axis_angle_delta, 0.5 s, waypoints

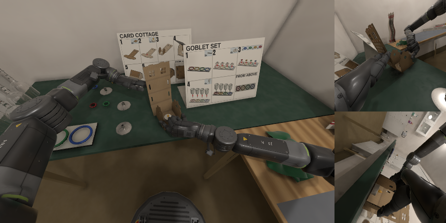R 474 5 54, 86 46 -21, -46 89 6, 65, tips 18 -12 123, 20 96 127, 5 40 64, -10 41 65, -21 40 59. L 578 172 68, -37 -39 -84, -13 92 -37, 30, tips 56 -103 75, 26 -143 97, 4 -153 102, -18 -144 98, -40 -122 87. Base. Head 3 40. Camera 164 5 473, 64 4 -77, 5 -100 -1

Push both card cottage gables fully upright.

right position: 0.0 0.0 0.0; gripper: 7.0; thumb: -0.4 0.1 0.0; index: 0.2 0.8 -0.2; middle: 0.0 0.0 0.0; ring: 0.0 0.0 0.0; little: 0.1 0.0 -0.1
left position: -1.9 -1.0 0.4; gripper: 3.0; thumb: 0.0 0.0 0.0; index: 0.0 0.1 0.0; middle: 0.0 0.0 0.0; ring: 0.0 0.0 0.0; little: 0.0 -0.1 -0.2
base: 0.0 0.0 0.0
